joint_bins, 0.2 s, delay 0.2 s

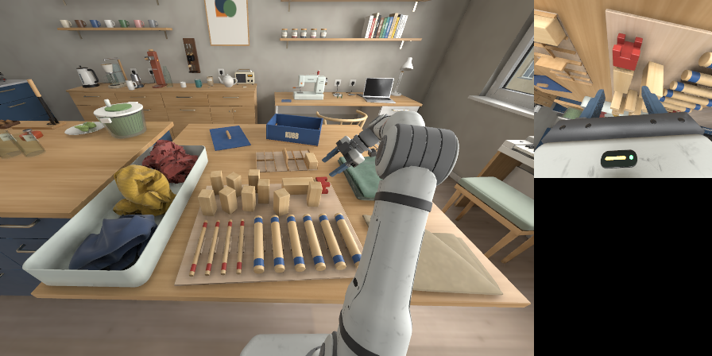R joints 23 34 75 38 84 42, 649 -105 985, 10 63 -77, -95 -18 -27, 67. Torso joints 361. Base. Head 0 37. Camera 11 149 1407, 80 -1 -60, -1 -100 0

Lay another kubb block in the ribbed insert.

134 125 143 135 136 137 154 128 128 128 128 128 128
